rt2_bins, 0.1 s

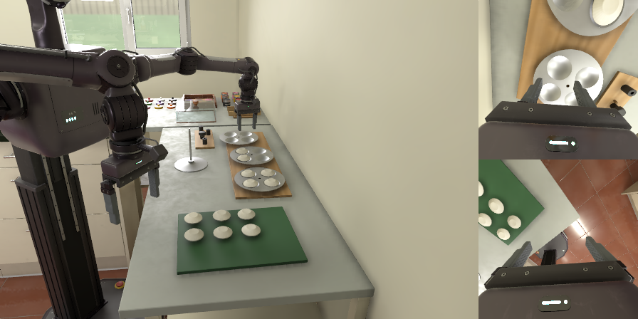R 476 -163 1071, -1 0 -100, 0 -100 0, 110. L 284 755 931, 0 1 -100, -66 -75 0, 63. Base. Camera 967 -619 1474, -42 80 -42, 88 47 1

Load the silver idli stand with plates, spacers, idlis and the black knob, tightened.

0 127 129 128 127 128 128 0 128 129 127 128 128 128 109 128 128 128
